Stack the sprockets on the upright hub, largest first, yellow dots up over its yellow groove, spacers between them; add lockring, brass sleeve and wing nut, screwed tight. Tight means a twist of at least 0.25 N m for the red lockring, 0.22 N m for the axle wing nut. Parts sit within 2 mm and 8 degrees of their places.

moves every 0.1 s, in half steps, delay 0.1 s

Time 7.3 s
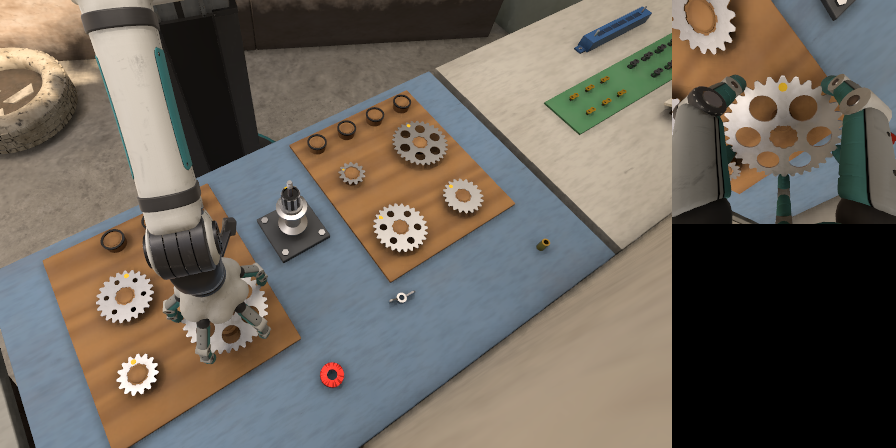C562 R459676304500600499545499411137t500422648i573476648m544561648r455562648l428477648e439547380

R536420566500468500500i495502501
R535420568500464500500
R537422570502462501500
R539430575502460501500
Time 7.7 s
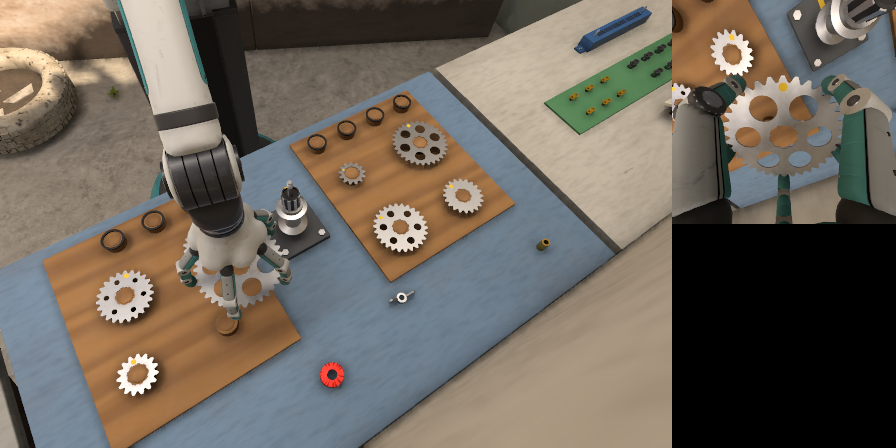C562 R467659318500600499564499423137t500422648i573476648m544561648r455562648l428477648e441530391

R542442580502460501500
R546462586502464501500
R548482591503466499500r504497500
R546504586503470499500
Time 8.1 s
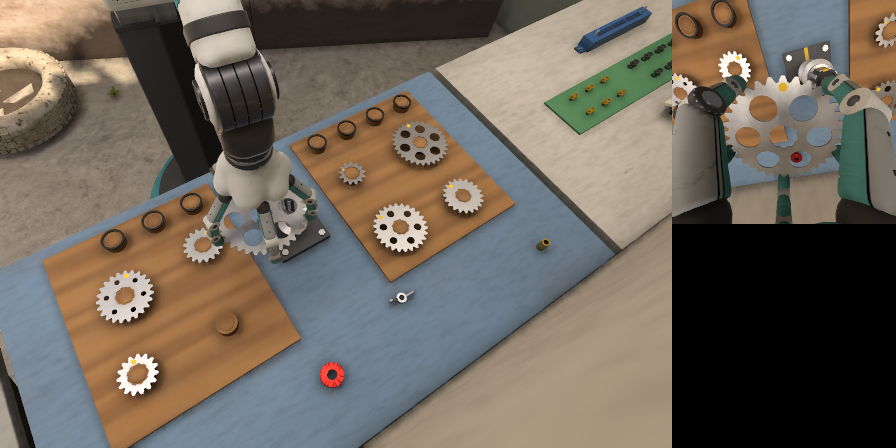C562 R476647335499600499583500445137t500422648i573476648m544561648r455562648l428477648e443518405

R539522571500474500500
R522544546500482500500m497498501
R509558522503488499500r503496501
R502552507l503501500
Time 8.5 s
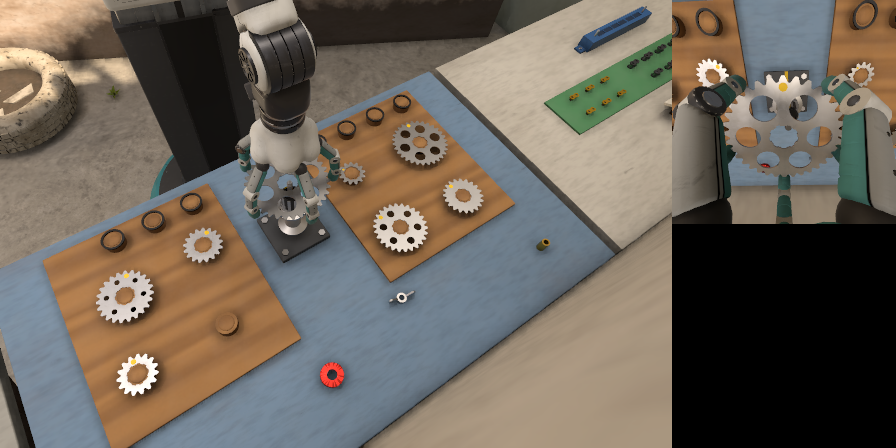C562 R484652350499600499592500461137t500422648i573476648m544561648r456562647l428477648e448516410

R499534502
R497514503r503496501
R497502503498500499500m498497500
hold
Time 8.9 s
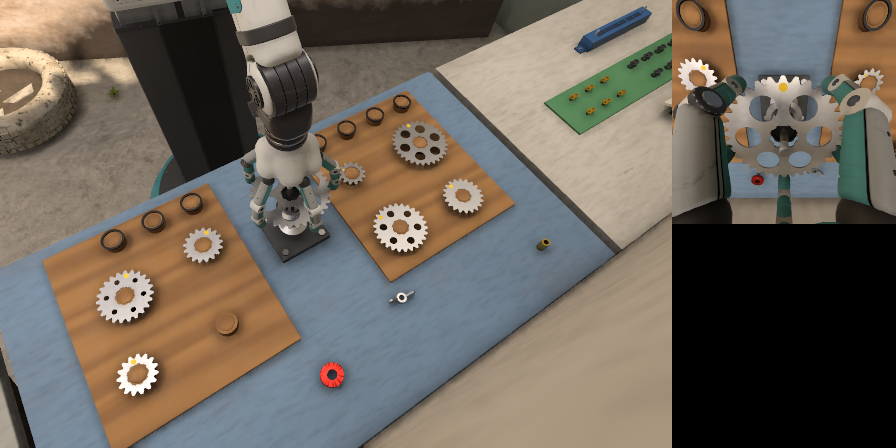C562 R485661350500600501593500464137t500422648i573476648m544561648r455562647l428477648e450520406

hold
hold
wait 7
R497500501500502500500
R497504503502502501500
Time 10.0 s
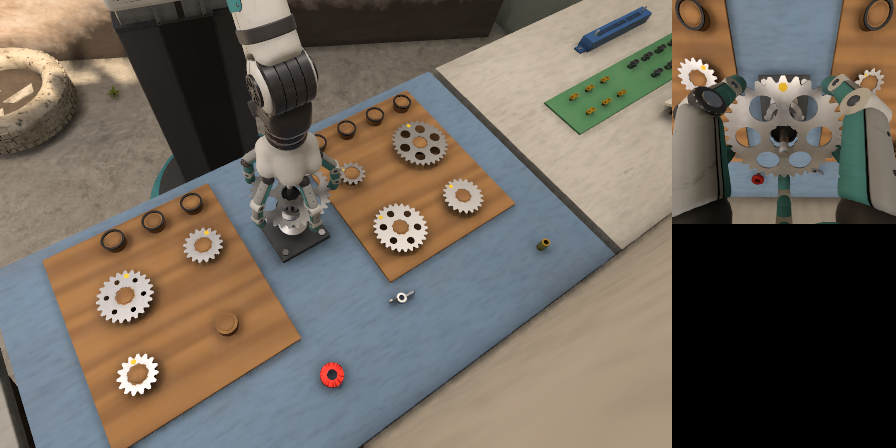C562 R485661351500600500593500464137t500422648i573476648m544561648r455562647l428477647e450520406

R497504503
R497502501
R497500503
hold
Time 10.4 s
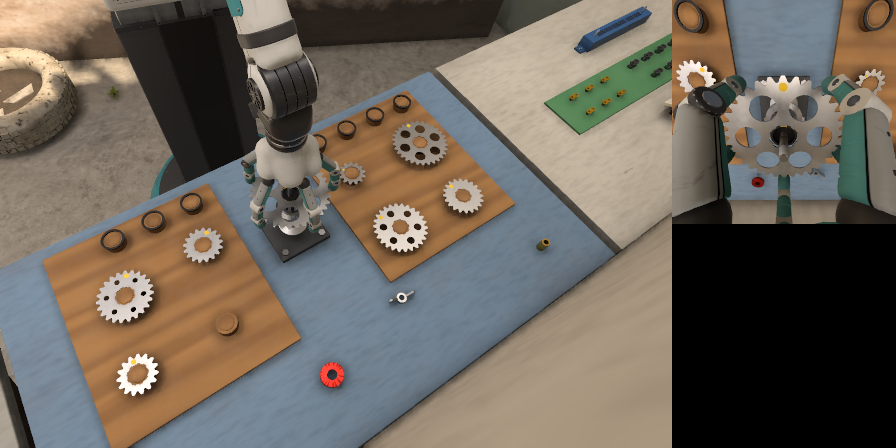C562 R485662351499600501593501463137t500422648i573476648m544561648r455562647l428477647e451520405

R496498501r502496501
hold
R499498497i495501501r503496501
R501498498
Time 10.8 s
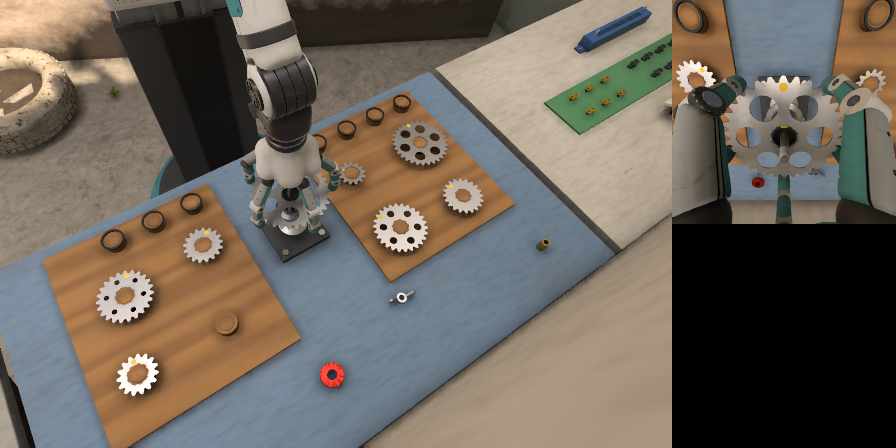C562 R485662351499600501593501463137t500422648i573477648m544561647r455562647l428477647e451520405

R500498500l503502501
R501498504
R499498504m498498501r502497501
R495496502
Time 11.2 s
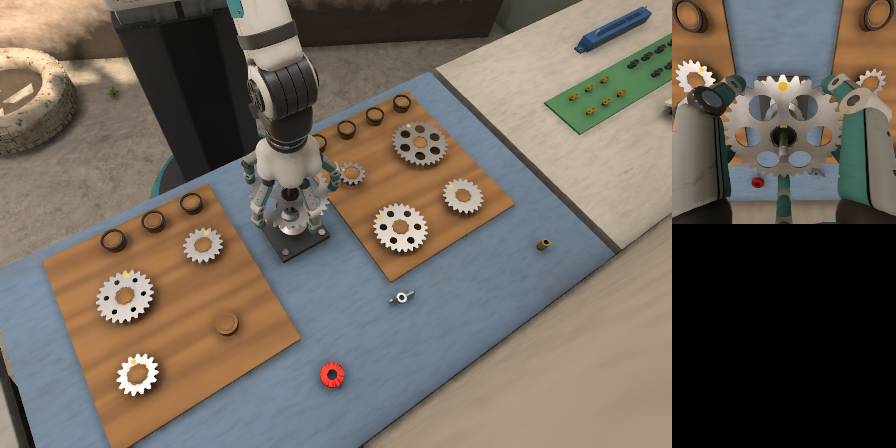C562 R485662351499600501593501463137t500422647i573476648m544561647r455561648l428477648e451521405

hold
R496498499l504501501
hold
R497498501
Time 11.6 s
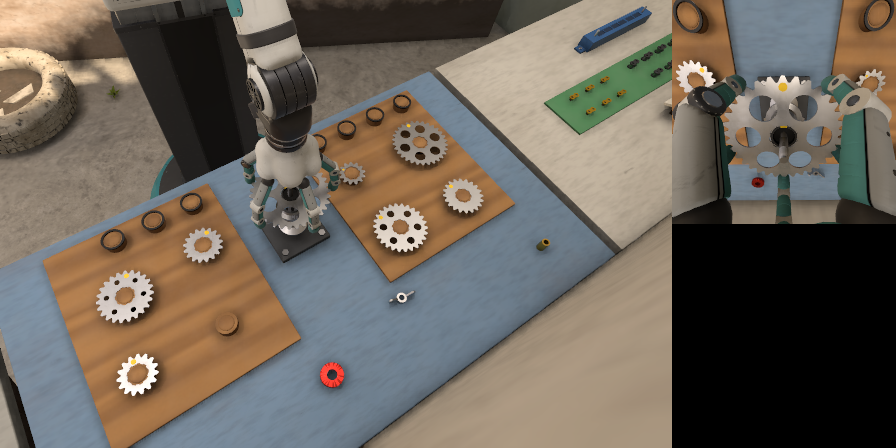C562 R485662351499600501593501463137t500422648i573476648m544561648r455562648l428477648e451520405

Rl503501500
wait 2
R497500501r503497500
R497504501
R497508501
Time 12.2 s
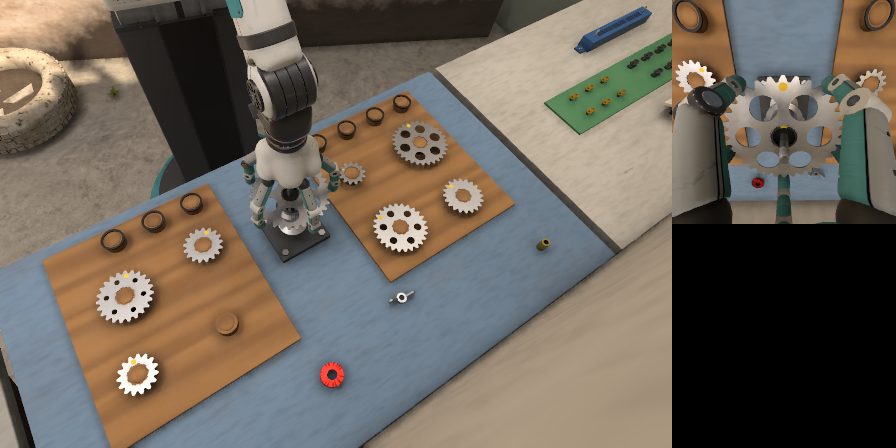C562 R485663351499600501593501463137t500422648i573476648m544561648r455561648l428477648e451521405

R497510501r503497501
R497514501
R497516501
R497518501
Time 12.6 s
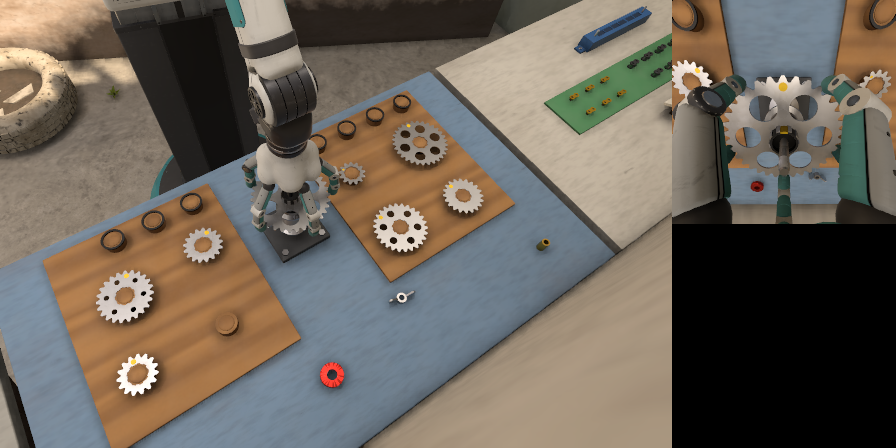C562 R485666351499600501593501463137t500422648i573476648m544561648r455562647l428477648e452522404

R497518501
R497516501
R497514501
hold
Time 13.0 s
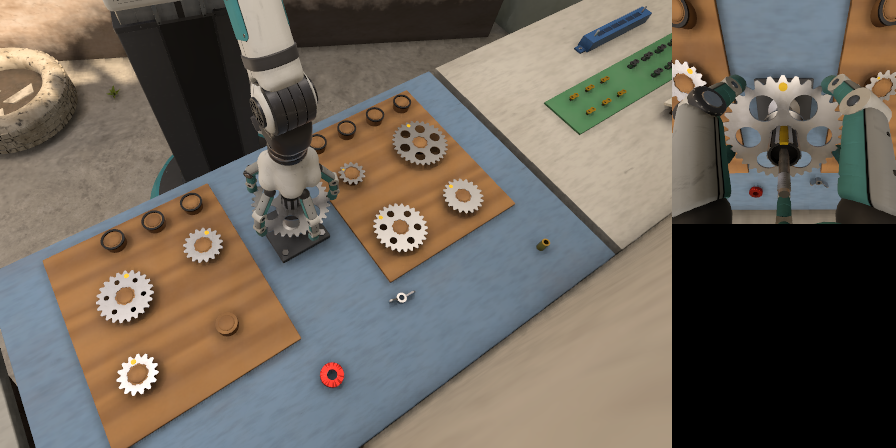C562 R485670351499600501593501463137t500422648i573476648m544561648r455562648l428477648e453525402

hold
R497498501
hold
Ri496502501
hold
Rt500501500i498501500m499499500r501498500l502500500
R497498501500498500500t500499500i500499500m500499500r500500501l499500500
Rm500501500r500501500
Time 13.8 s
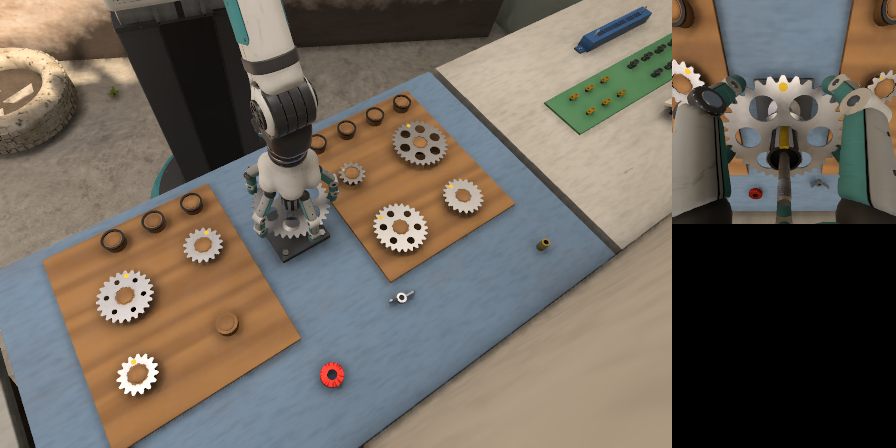C562 R485671351499600501593501463137t500422647i574476648m544561648r455562648l428477647e453525401

Rt500499500i501499500m501501500r500501500l499500500
Rt500499500r499501500l499500500
Rt500498500i501500500m501501500r499501500l498499500
Rt500495500i504499500m503504500r497504500l495498500
Ri505498500m503505500l495498500
Rm503504499r498503499l496499499
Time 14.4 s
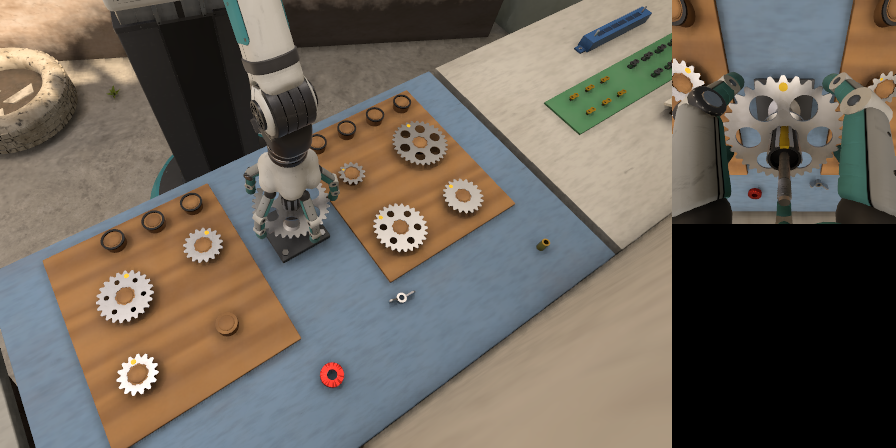C562 R485671351499600501593501464144t500418647i576475647m546563648r453565648l425476647e453525401

Rt500499499i501500499m502502499r499502499l497499499
Rt500500499m501502499
Rr499501500
Ri501500500
R497492501t500505500i497501500m498497500r502497500l504501500
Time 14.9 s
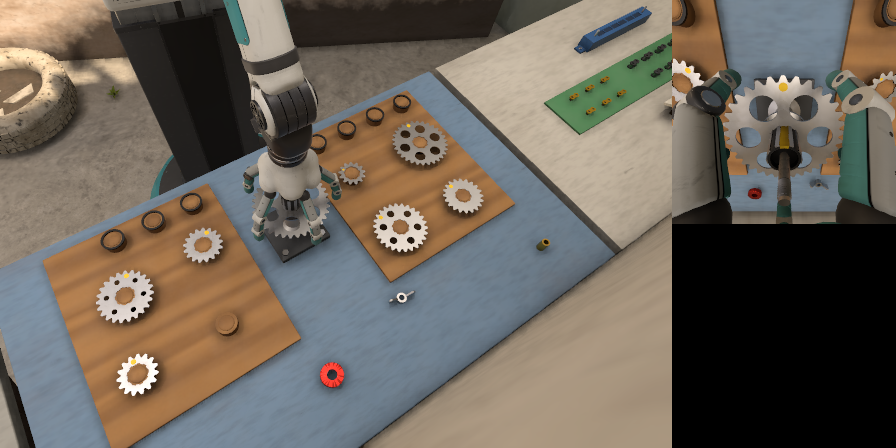C562 R485671351499600501593501464152t500415646i579474647m549568647r451568647l420474646e453525401

R497480501499500497500t500508500i494502500m496494500r504494500l507502500
R497458501t500511500i490503500m495492500r506492500l510503500
R497434501t500509500i490503500m494492500r506492500l510503500
R500418506t500507500i490503500m494492500r506491500l510503500
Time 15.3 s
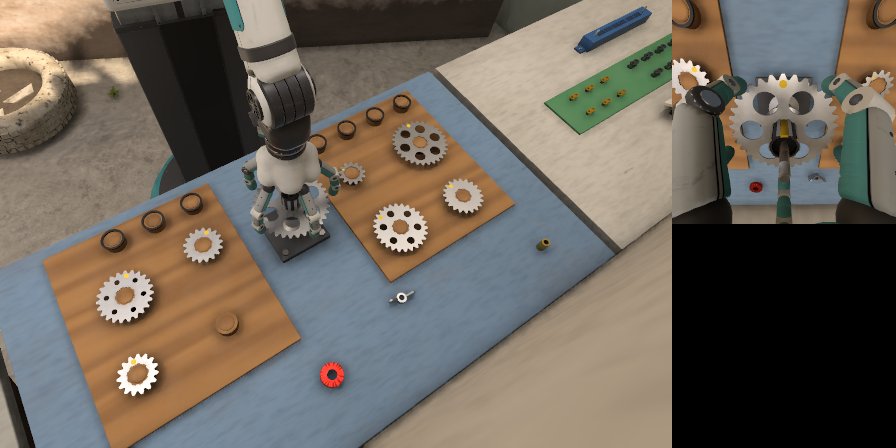C562 R485665351500600500593500464135t500425647i572477647m545561647r456561647l428477647e452523403

R502414518t500505500i490503500m493491500r506491500l510504500
R505426540t500505500i489504500m493491500r506491500l511504500
R511448565t500506500i489504500m493491500r507491500l511504500
R516476586t500507500i489504500m493491500r507491500l511503500
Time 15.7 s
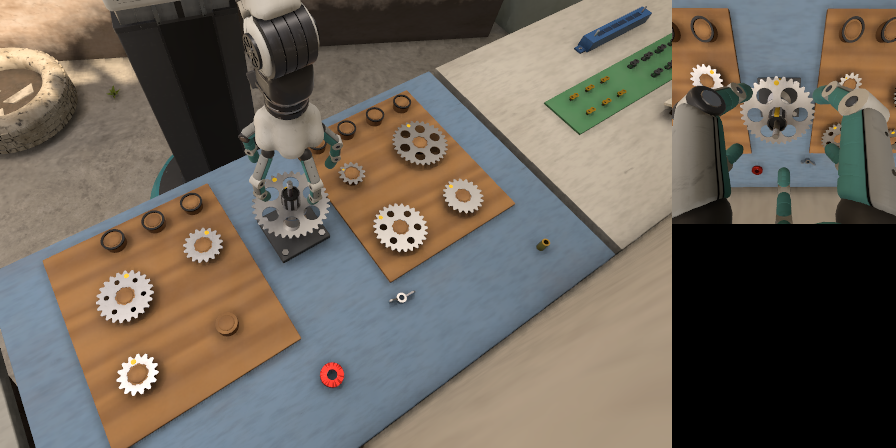C562 R486649357500600500593500464113t500432647i559481647m537551647r463551647l441481647e447513414

R520498598t500508500i489503500m493490500r507491500l511503500
R520518600t500509500i489503500m493490500r507491500l511503500
R517538595500500500500t500509500i495501500m497496500r503496500l505502500
R515556588t500509500i496502500m498496500r503496500l504502500
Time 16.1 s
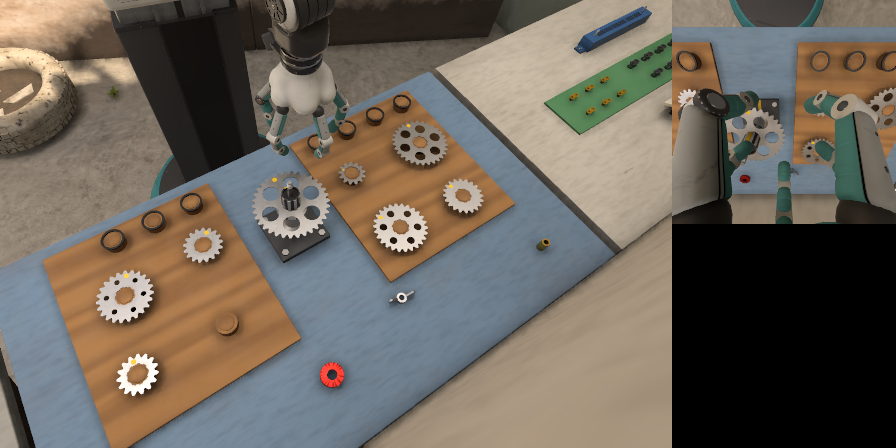C562 R490650377500600500593500464088t500443647i547485647m529540647r471540647l453485647e447508424

R514568581t500509500m499498500l502501500
R514574575t500505500i498501500
R513578570t500501500
R512578562t500505499i491502498m495493498r505492498l509503498
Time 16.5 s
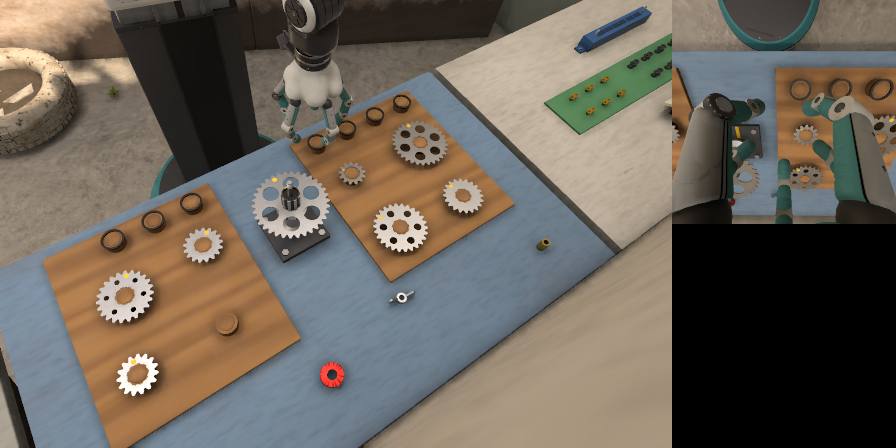C562 R494665394500600500593500464078t500452647i544486647m527538647r473538647l456486647e456511425

R506578549t500501500i499500500m499500500r500499500l501500500
R504566531t500503499i496501499m498497499r502497499l503501499
R501544515t500500501i504499501m502503501r498503501l496499501
R498522506
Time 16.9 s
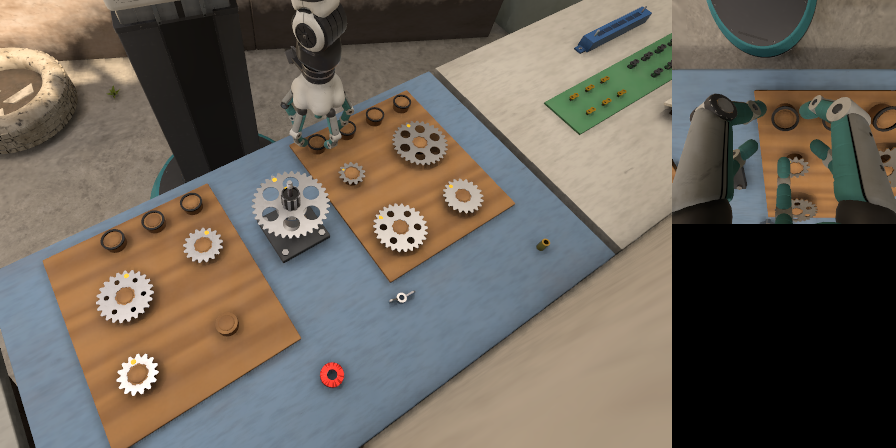C562 R496680403500600500593500464071t500454646i540487646m525535646r475534646l459487646e468520422

R497508501
Rm501501500
hold
R497498501
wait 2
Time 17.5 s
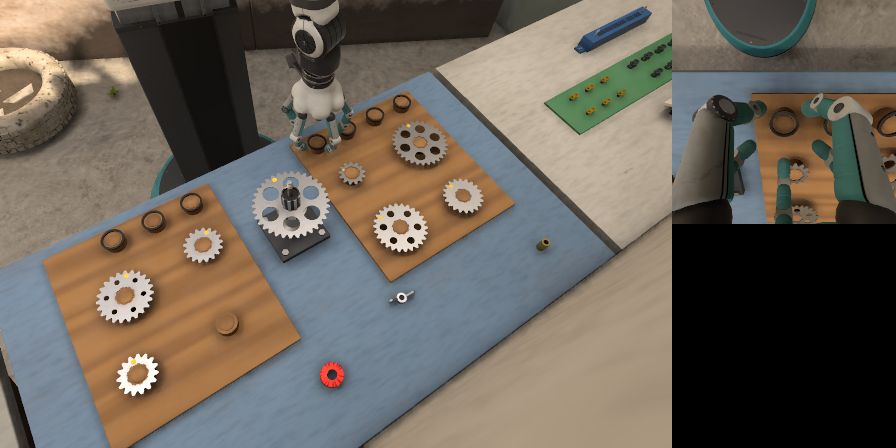C562 R496682403500600500593500464075t500454647i544486647m527537647r473537647l457486647e470523421

hold
R497516501t500505500i496501500m498497500r503497500l504501500
R499534504t500508500i493502500m496494500r505494500l507502500
R499536502t500510500i490503500m494492500r506491500l510503500
R497526501t500511500i489504500m493491500r507490500l511503500
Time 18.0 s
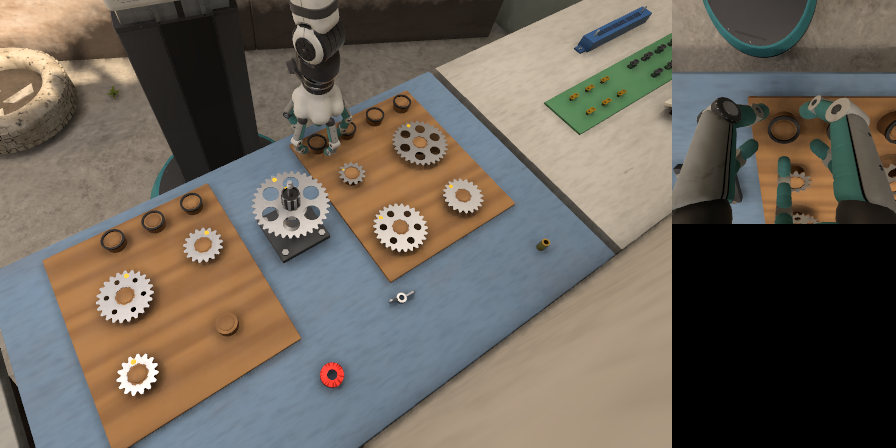C562 R496687403500600500593500464065t500460647i539487647m524533647r476533647l461487647e472526419

R496514501t500506500i489504500m493490500r506491500l511503500
Rt500506500i495502500m497496500r504495500l505502500
Rt500505500i495502500m497496500r503496500l505502500
Rt500505498i495501498m497496498r503496498l504502498
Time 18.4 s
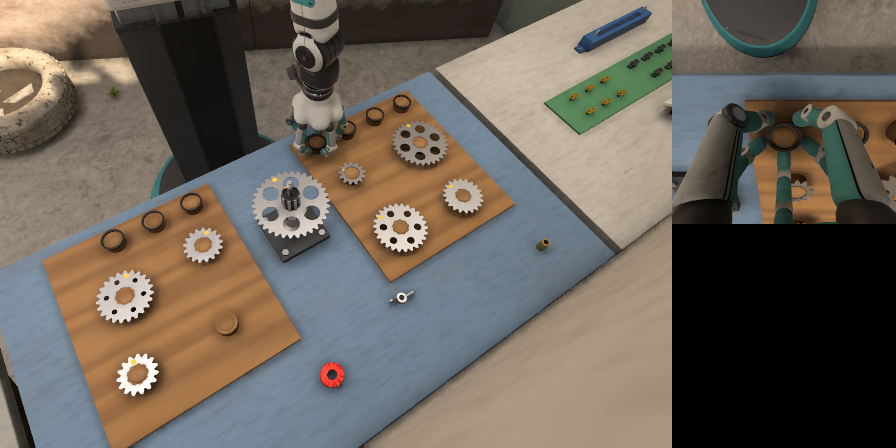C562 R496690403500600500593500464044t500469647i529491647m518525647r483524647l471491647e475529417

Rt500502500i498500500m499498500r501499500l502500500
Rt500501500i498500500m499499500r501499499l501500500
Rt500501500i498500500r501498499
Rt500504498i494502497m497496498r504495497l504501498
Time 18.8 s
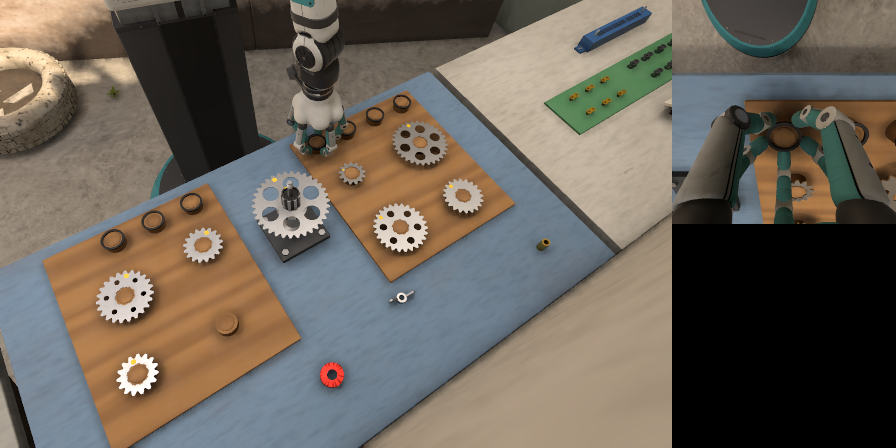C562 R496690403500600500593500464041t500471647i528491647m517523647r483523647l473491647e475529418

Rt500503498i496502498m498497498r503496498l503501498
Rt500502499i497501499m499498499r502497499l502501499
Rt500503499i496501499m498498499r503496499l503501499
Ri495501498m498497499
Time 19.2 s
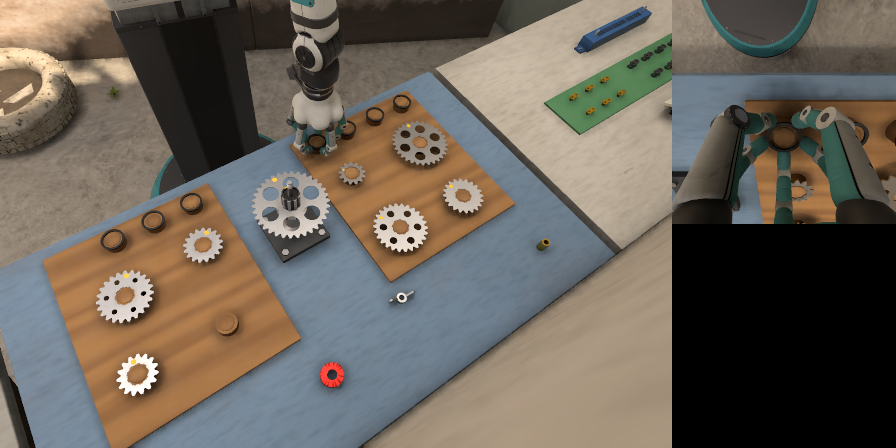C562 R496690403500600500593500464040t500472646i527492647m516523646r484522647l474491646e475529418

Rr503496498
hold
R497496501
R499484502
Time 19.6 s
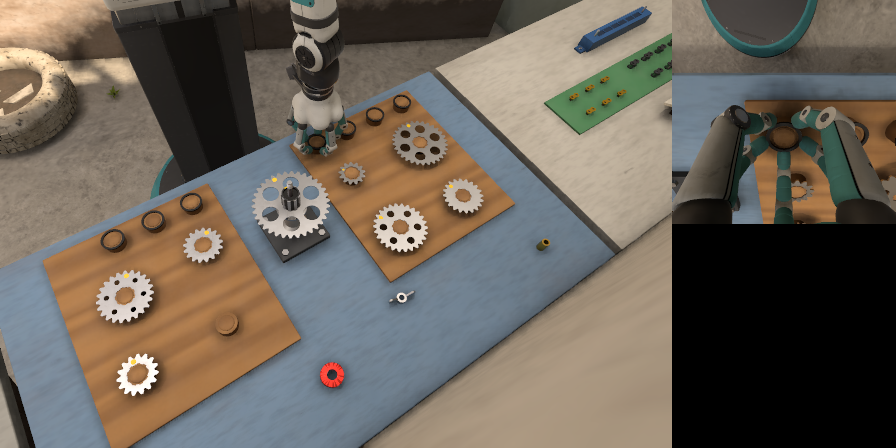C562 R496690403500600500593500464039t500472647i527492646m516522646r484522647l474491646e475529418

R498468499
R494446481
R487430459
R483420439
